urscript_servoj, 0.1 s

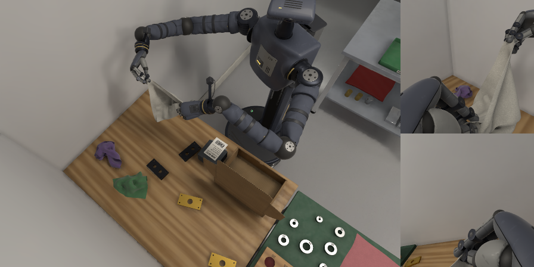R joints 74 42 -44 74 108 -57 27, 665 -155 437, -7 88 -48, 97 17 17, 0, tips 14 50 123, 26 49 125, 4 50 126, -12 47 122, -27 49 110. L joints 80 37 -63 104 66 -56 67, 585 1 360, 3 -63 -78, -96 18 -19, 0, tips 14 -39 125, 23 -52 126, 3 -51 126, -13 -47 122, -28 -49 110. Torso joints 729. Base. Camera 817 621 1386, -20 -40 -89, -85 52 -5
servoj([1.2988, 0.7285, -0.7692, 1.2963, 1.8846, -0.9950, 0.4739]) # right
rq_move(255) # right
set_thumb([0.014, 0.050, 0.123]) # right
set_index([0.026, 0.049, 0.125]) # right
set_middle([0.004, 0.050, 0.126]) # right
set_ring([-0.012, 0.047, 0.122]) # right
set_little([-0.027, 0.049, 0.110]) # right
servoj([1.3942, 0.6378, -1.1077, 1.8206, 1.1488, -0.9708, 1.1622]) # left
rq_move(255) # left
set_thumb([0.014, -0.039, 0.125]) # left
set_index([0.023, -0.052, 0.126]) # left
set_middle([0.003, -0.051, 0.126]) # left
set_ring([-0.013, -0.047, 0.122]) # left
set_little([-0.028, -0.049, 0.110]) # left
set_torso([0.729])
set_base([0.000, 0.000, 0.0000])

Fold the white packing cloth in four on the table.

servoj([1.3425, 0.7362, -0.8015, 1.2898, 1.8885, -0.9972, 0.4884]) # right
set_thumb([0.018, 0.068, 0.115]) # right
set_index([0.020, 0.036, 0.119]) # right
set_middle([0.005, 0.043, 0.123]) # right
servoj([1.3594, 0.6455, -1.1019, 1.8263, 1.1400, -0.9405, 1.1866]) # left
rq_move(254) # left
set_thumb([0.019, -0.071, 0.110]) # left
set_index([0.019, -0.034, 0.118]) # left
set_middle([0.005, -0.041, 0.121]) # left
set_torso([0.730])
